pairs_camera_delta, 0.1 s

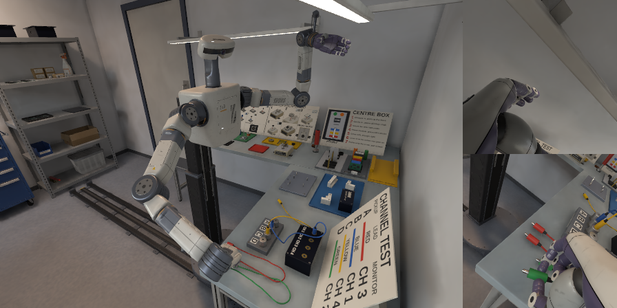R -32 396 759, -9 86 51, 38 -44 81, 2, tips 18 34 106, 19 58 108, 6 44 64, -10 41 57, -22 41 52. L 419 -461 906, -26 55 -79, -96 -21 17, 96, tips 15 12 123, 21 -106 124, 4 -106 125, -13 -107 122, -28 -104 102. Base. Camera 722, -6 -90 -43

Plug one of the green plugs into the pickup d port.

R: position x=+12 y=-36 z=-7 rotation rx=-2.1 ry=+3.4 rz=-12.1 grip=-2 thumb thumb_x=+2 thumb_y=+10 thumb_z=-5 index index_x=+2 index_y=-11 index_z=-6 middle middle_x=+0 middle_y=+0 middle_z=-1 ring ring_x=+0 ring_y=+0 ring_z=+0 little little_x=+0 little_y=+0 little_z=+0 | L: position x=+0 y=+0 z=+0 | base forward=+0 left=+0 turn_left=+0.0
